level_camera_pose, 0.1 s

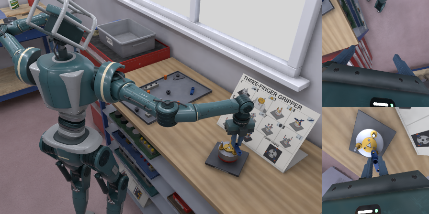R 318 885 922, 0 100 0, 99 0 15, 17. L -552 736 1522, 0 100 0, -100 0 -7, 110. Base. Camera 1023, -1 60 80, 100 1 0
R579721480500600500599500515017 L362684631500600500400500493110 B500500500

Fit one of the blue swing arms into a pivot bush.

R579723481500600500599500515000
